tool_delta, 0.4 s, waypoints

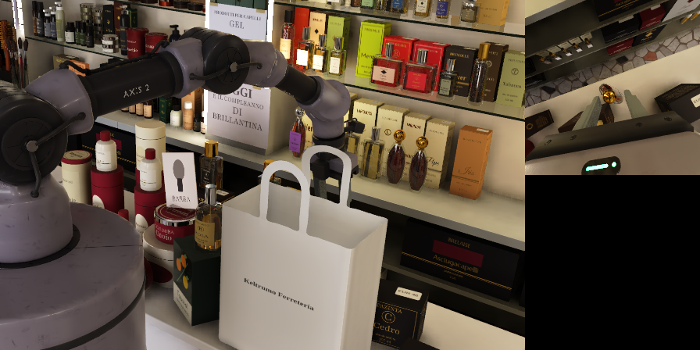R 187 593 1285, 16 97 18, 75 0 -66, 51. Camera 780, 2 38 93, 100 -5 0

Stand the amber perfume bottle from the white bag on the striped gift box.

R497493538501499497500
